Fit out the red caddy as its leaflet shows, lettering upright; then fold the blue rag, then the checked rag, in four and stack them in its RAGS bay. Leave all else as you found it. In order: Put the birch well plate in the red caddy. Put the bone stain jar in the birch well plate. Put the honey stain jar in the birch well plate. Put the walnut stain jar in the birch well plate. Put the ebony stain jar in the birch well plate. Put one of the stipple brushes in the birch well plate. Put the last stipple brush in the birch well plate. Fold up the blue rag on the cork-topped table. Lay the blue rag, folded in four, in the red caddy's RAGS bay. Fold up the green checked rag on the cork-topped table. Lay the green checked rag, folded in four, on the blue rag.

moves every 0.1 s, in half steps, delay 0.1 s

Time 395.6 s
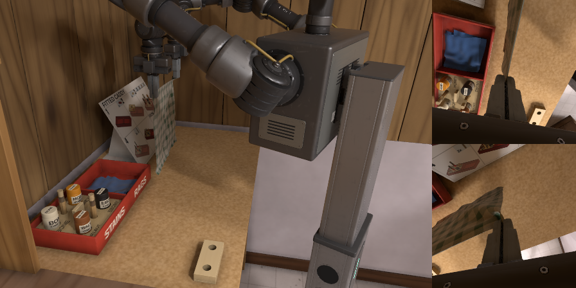C525 R463591589500600500538500593002e525512586 L452591522500600500599500483002e448506463

R513562500 L511562498503500499500
R534556496500500500500 L533556491506500500500
R557546490e536510552 L558546488509500499500
R573538487 L573538487511500498500
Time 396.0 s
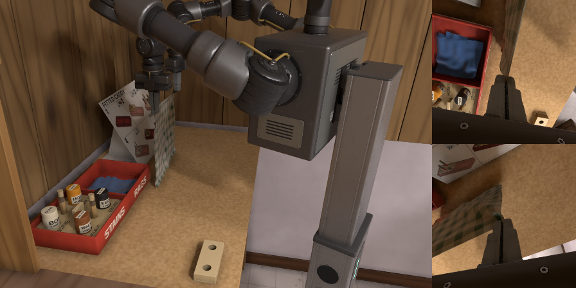C525 R465604589500600500538500593002e526519592 L453604522500600502599500483002e444514463

R580538487 L578538487511500498500
R575542488 L576542486510500497500e493524506
R573548489 L573548487508502497500
R570548490 L569550488507502498500
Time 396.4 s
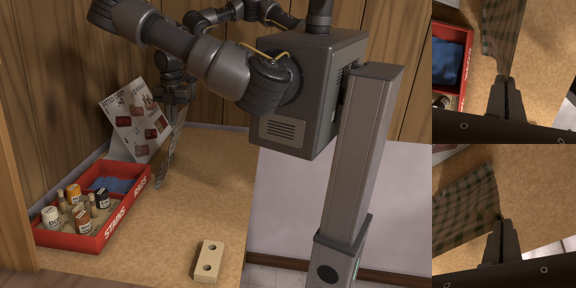C525 R480612586500600500538500593002e535521603 L469612520501600510599501484002e442519463

R570552490e532524535 L569552488507500498500
R571554488e527522530 L570552486
R569554488e525528529 L568554485504500500500
R568552489 L567554487505500498500
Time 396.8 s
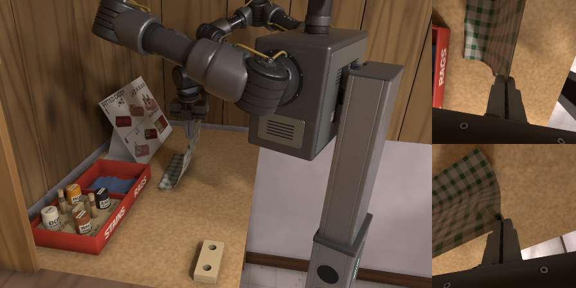C525 R494623584500600500538500593002e542526611 L483623517502599514599500484002e442527470

R567554491 L566552489507502498500
R567554491 L566552489
R557544491 L556544489504500500500
R545534494 L544534491
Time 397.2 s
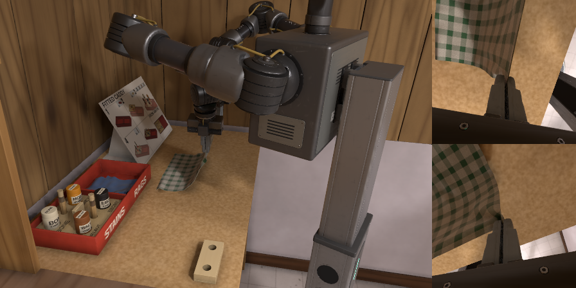C525 R508634581500600500538500593002e547534617 L497634515503598518599500483002e445537481

R525518497 L524520494503500499500
hold
hold
L499500497
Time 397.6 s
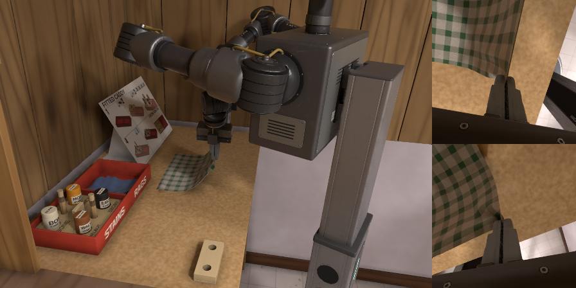C525 R514639580500600500538500593002e549538619 L503639514503598520599500484002e448543485

hold
R501500503
R497502503 L496500500
R476510506 L475510503493500502500
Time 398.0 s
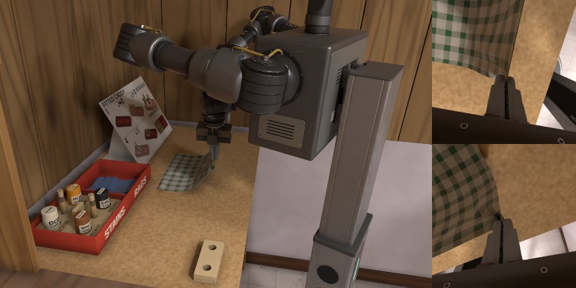C525 R514639580500600500538500593002e549538619 L503639514504598520599500484002e448543485

R450520509 L453524506489498502500
R429530512e456518475 L434534509484498503500e486510480
R420536513e450522468 L423538512480498503500
R420540515e449528466 L420540513480498503500
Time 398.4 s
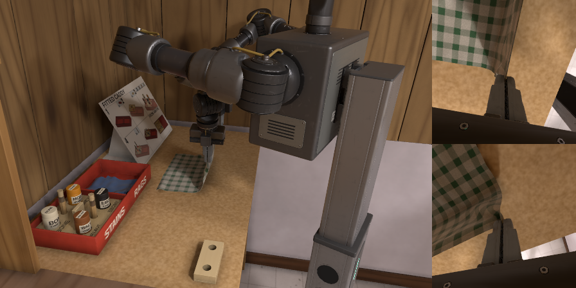C525 R505642582500600500538500593002e544541616 L495643515502599513599500484002e446545482

R422540513 L426540510481496504500
R427542513 L432542511488498504500
R430544510 L434544509
R433546509 L436546510
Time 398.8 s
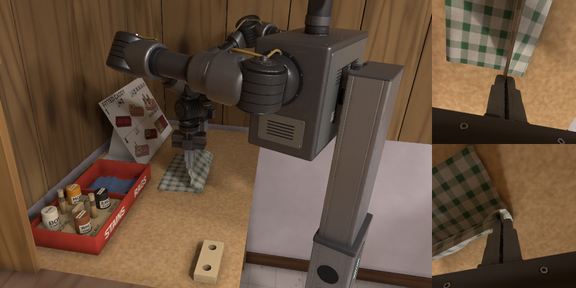C525 R489651585500600500538500593002e534547609 L479652518500600500599500486002e444548481

R434548509e460552459 L437548508
R439550509e465556457 L439548509
R443550509 L443548509
R450542507 L455540506
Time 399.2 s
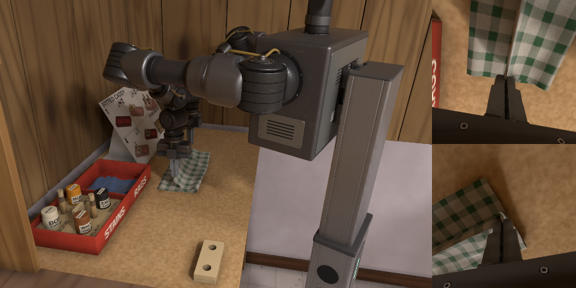C525 R476661586501600500538500593002e525558600 L466661520500600499599500486002e442555478

R459536506 L464534504
R468530505 L471530504
R473526503 L475526503
R484516503 L484514503e497518490
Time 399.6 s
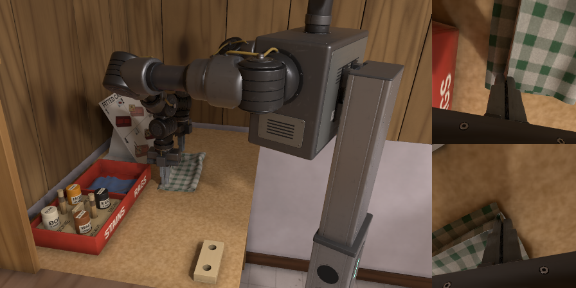C525 R467669588500600500538500593002e519566590 L458669521500600500599500486002e442560477

R495506502500500500515 L494506500500500500523e498512495
R499504502500500500513
hold
hold
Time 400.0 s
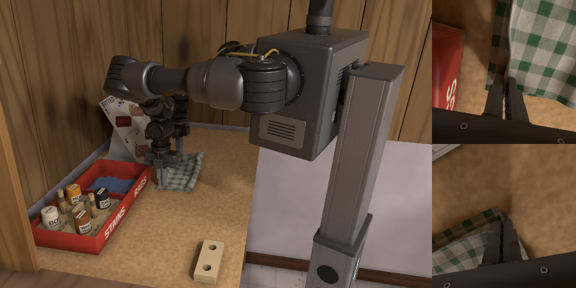C525 R465671588500600500538500593004e517568587 L456671521500600500599500486012e442563476

R500496500 L499496502
R502484501 L495482502
R502472505 L487466501
R502466507 L485454501
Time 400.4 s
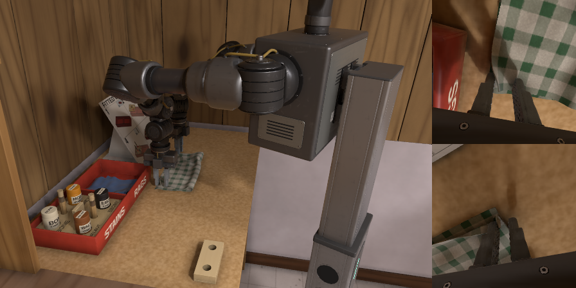C525 R465670588500600500538500593015e517568588 L455670521500600500599500486025e442562476

R502462507 L488446504500498500505
R504456501 L494436511500492500500
R508452495501498503507 L499434515500482500508
R523450485502492507500e529448543 L502450518500462500500
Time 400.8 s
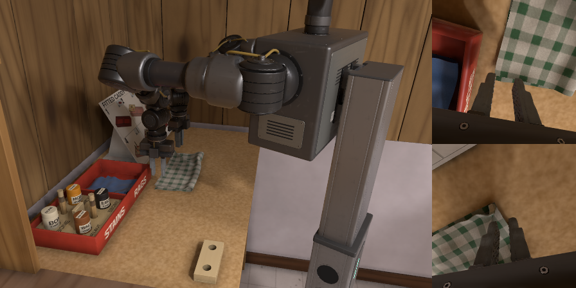C525 R465663589500600500538500593015e519562591 L452659522500600500599500489026e440554474

R538452472503484510517 L504470519500444500506
R551460461501478513500 L503482520500436500500
R559470452503476516510 L503486525500436500506
R564476445502474518500 L505486527500436500500
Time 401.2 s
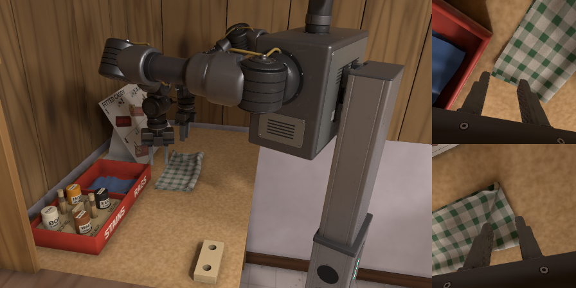C525 R472653584493600502528500596032e526552601 L453651526500600500597500523039e441551475

R565482437504472519511e535482532 L506488528500436500506
R557484429504472519500e521488519 L506490530500436500500
R551488423502472518508e510492508 L508490535500434500508
R537490420501476515500 L510490547500434500500
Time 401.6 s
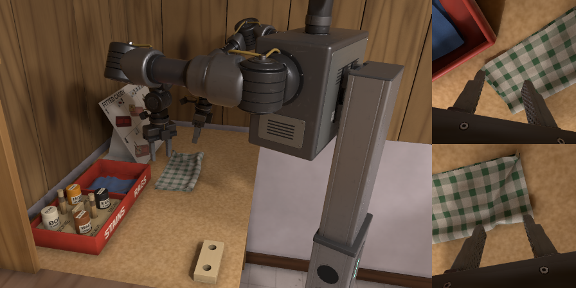C525 R484649572479598502510500600053e534548609 L454649532500600500577500564051e443553478

R525494422500480513506 L516494555500436500507e533502549
R515498427498484510500 L518498565500438500500e543500557
R510500435499486508503 L518498565500442500504e546496558
R507500447500490506500 L516500553500452500500e542498546
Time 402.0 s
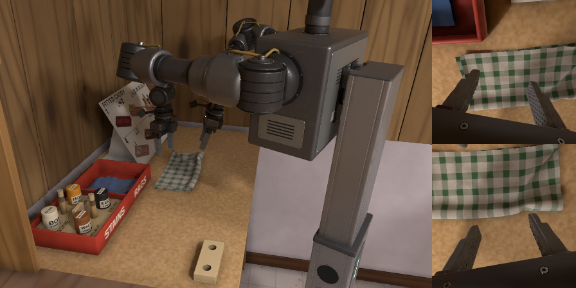C525 R490647556469595498494500600067e531549606 L457647543500600500539500592066e449554488

R505498457500492504500 L511498538500466500500
R503500475499496502500 L506500517500482500500
hold
R498500499
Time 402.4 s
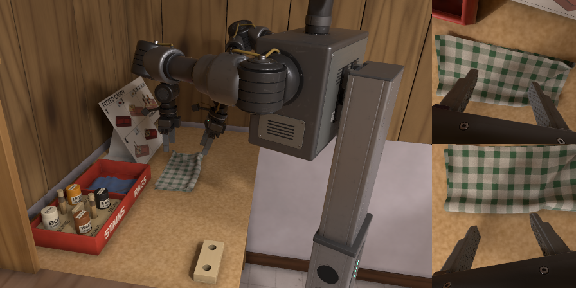C525 R492647547466594496489500599070e527550602 L459647552501600500514500599070e456555496

hold
hold
R488518504500500500503 L495522502499500502503
R473540509500500500496 L490544505499498502496
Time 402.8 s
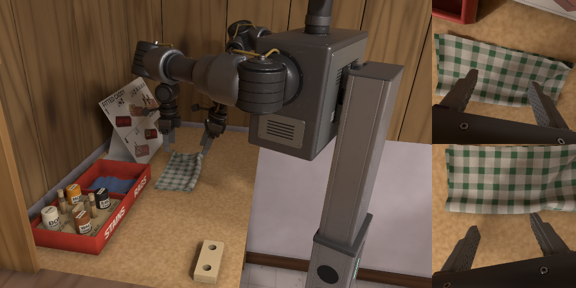C525 R491647547466594496489500599070e527550602 L459647552500600500514500599070e456555495

R463558514500498500500 L489562507
R462562516 L488566508
R472562511 L493564506
R485558505e500542494 L497556501502500501500
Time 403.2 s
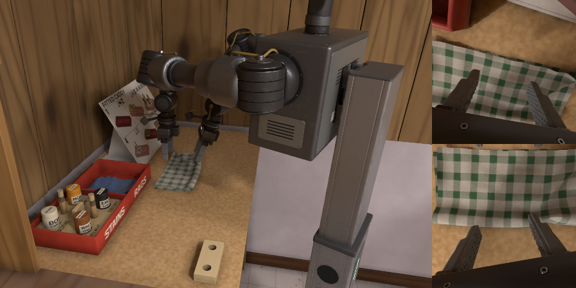C525 R485657549467594496488500599066e527560602 L457659553500600499513501599066e460563498

R496550500 L500546500
R498540499 L498538499
R500530500 L500528500
R500522500 L500522500
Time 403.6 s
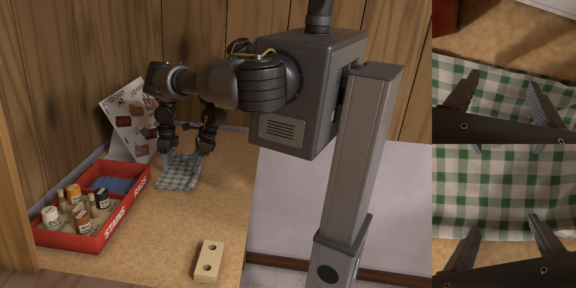C525 R482668550466594496488500599066e527568600 L456669553500600500513500599066e463570500

R500514500 L500516500
R501512498 L502512501
R501506498 L500504500
hold
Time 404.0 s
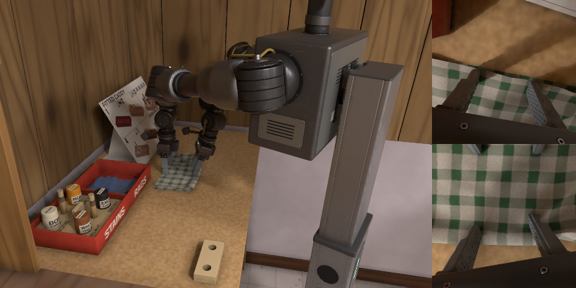C525 R482672550466594496488500599066e528571600 L456672553500600500513500599066e464573500

hold
R499502502500500500490 L500502500500500500490
R500502500500500500490 L500502500500500500490
R500502500500500500490 L500504500500500500490
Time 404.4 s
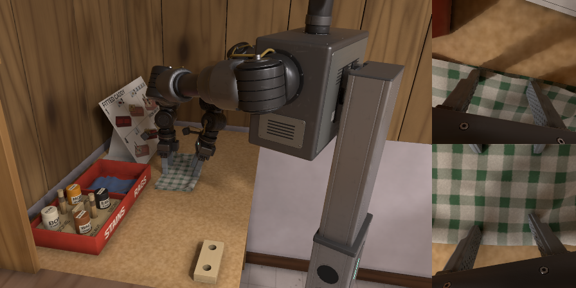C525 R483672550466594496488500599066e528571600 L457672553499600500513500599066e464573500

R500502500500500500490 L500504500500500500490
hold
hold
L501502498501500498495
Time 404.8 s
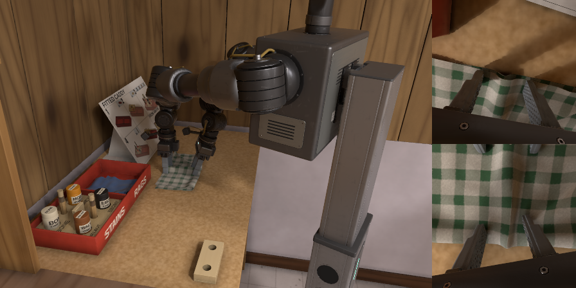C525 R483672550466594496488500599050e528571600 L457672553499600500513500599056e464573500

hold
hold
hold
R499502502500500500490 L500504500498500499490
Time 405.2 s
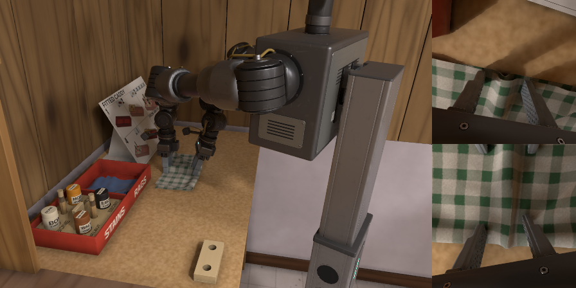C525 R483672550466594496488500599050e528571600 L457672553500600501513499599051e464573500

R499502502500500500490 L500504500498500499490
R499502502500500500490 L500502500500500500495
R500502500500500500496
hold
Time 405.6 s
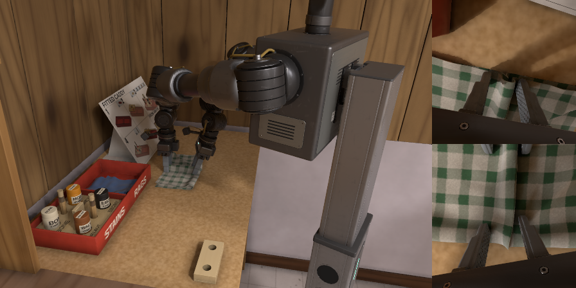C525 R483672550466594496488500599040e528571600 L457672553500600500513500599036e464573500

hold
R500502500500500500490 L498504499500500500490
R500502500500500500490 L498504499500500500490
R500502500498500499495 L498502499500500500495
